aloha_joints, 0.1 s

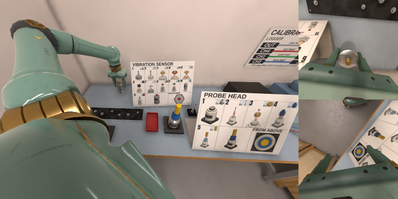R joints 123 32 -122 80 -92 95 -172, 547 -226 250, 0 0 -100, -5 100 0, 110. L joints 3 107 -27 89 129 -72 48, 337 613 125, 0 0 -100, -60 80 0, 53. Torso joints 367. Base. Head 48 45. Camera 111 61 546, 47 53 -71, 74 -67 0
[0.046, 1.862, -0.470, 1.560, 2.259, -1.258, 0.832, 0.48, 2.146, 0.556, -2.127, 1.395, -1.613, 1.651, -3.010, 1.00, 0.367, 0.000, 0.000, 0.000, 0.836, 0.784]

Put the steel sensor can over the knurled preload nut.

[0.120, 1.948, -0.574, 1.717, 2.257, -1.185, 0.848, 0.39, 2.146, 0.557, -2.127, 1.397, -1.614, 1.650, -3.009, 1.00, 0.367, 0.000, 0.000, 0.000, 0.836, 0.784]
